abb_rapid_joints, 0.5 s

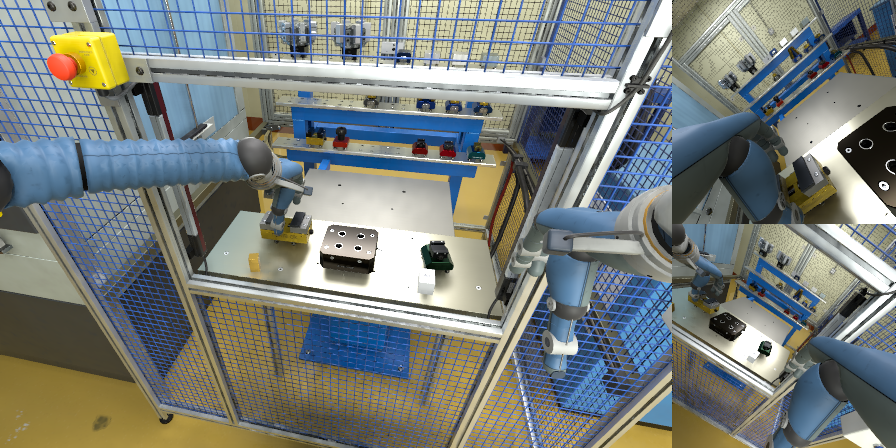R joints 163 6 13 143 41 21 -36, 508 -208 1190, 0 0 -100, 100 0 0, 154, tips 26 -17 196, 37 167 198, 7 168 200, -22 168 194. L joints 85 41 80 84 42 54 -118, 884 322 1028, 15 14 -98, -99 0 -15, 102, tips 26 -11 198, 42 -139 200, 11 -139 200, -18 -65 106. Torso joints 427. Camera 107 19 1605, 78 16 -60, 20 -98 0
T_ROB_R: MoveAbsJ [162.9,5.6,12.6,142.6,41.1,21.0,-36.4], vmax, fine, tool0;
T_ROB_R: g_MoveTo 153.6;
T_ROB_R: Set_thumb [26.4,-17.3,196.4];
T_ROB_R: Set_index [37.1,167.1,198.5];
T_ROB_R: Set_middle [7.0,167.9,199.6];
T_ROB_R: Set_ring [-22.0,168.5,193.7];
T_ROB_L: MoveAbsJ [85.3,41.2,79.9,83.9,42.5,53.7,-118.2], vmax, fine, tool0;
T_ROB_L: g_MoveTo 101.9;
T_ROB_L: Set_thumb [26.1,-11.2,198.1];
T_ROB_L: Set_index [41.7,-138.9,199.6];
T_ROB_L: Set_middle [10.9,-139.0,199.9];
T_ROB_L: Set_ring [-18.2,-65.0,105.9];
Set_torso [427.3];

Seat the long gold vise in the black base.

T_ROB_R: MoveAbsJ [163.0,5.7,12.7,142.7,41.2,21.0,-36.3], vmax, fine, tool0;
T_ROB_R: Set_thumb [26.3,-17.2,196.4];
T_ROB_R: Set_index [37.1,167.0,198.5];
T_ROB_R: Set_middle [7.0,167.8,199.6];
T_ROB_R: Set_ring [-22.1,168.4,193.7];
T_ROB_L: MoveAbsJ [85.3,33.5,76.3,74.0,50.1,57.6,-125.4], vmax, fine, tool0;
T_ROB_L: g_MoveTo 102.0;
T_ROB_L: Set_thumb [26.1,-10.4,198.0];
T_ROB_L: Set_index [41.7,-138.8,200.3];
T_ROB_L: Set_middle [10.9,-139.1,199.9];
T_ROB_L: Set_ring [-18.2,-65.0,106.0];
